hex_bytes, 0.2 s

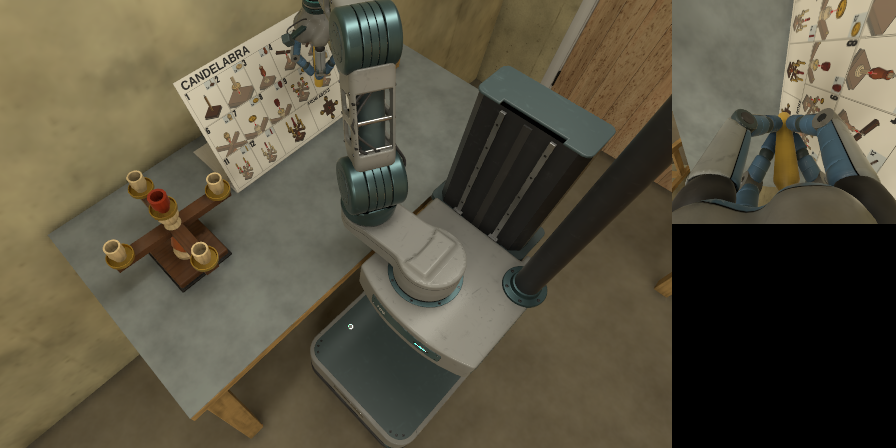R -34 718 868, 0 100 1, -14 -1 99, 16, tips 0 -16 157, 17 0 157, 0 18 157, -18 0 157. Base. Camera 938, 1 86 52, 100 -1 0

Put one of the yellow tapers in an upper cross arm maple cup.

A5C6DB78C8077FB6BBFE2800800800800800800800800800800800800800800800
